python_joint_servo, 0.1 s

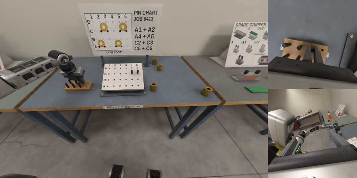R joints 86 34 -29 82 -38 88 -22, 379 -107 520, -31 94 -16, 95 28 -15, 110. L joints 65 58 -65 77 -111 72 24, 562 417 48, 33 4 -94, 12 -99 0, 11. Torso joints 377. Base. Head 6 44. Camera 122 9 434, 71 7 -70, 10 -99 0
right.servo_j([1.510, 0.594, -0.499, 1.432, -0.671, 1.538, -0.385])
right.gripper.move(0.110)
left.servo_j([1.135, 1.015, -1.130, 1.337, -1.943, 1.264, 0.411])
left.gripper.move(0.011)
torso.move(0.377)
base.move(0.000, 0.000, 0.000)
head.move(0.104, 0.770)

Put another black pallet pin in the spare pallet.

left.servo_j([1.137, 1.016, -1.129, 1.339, -1.943, 1.267, 0.411])
left.gripper.move(0.000)
head.move(0.106, 0.767)
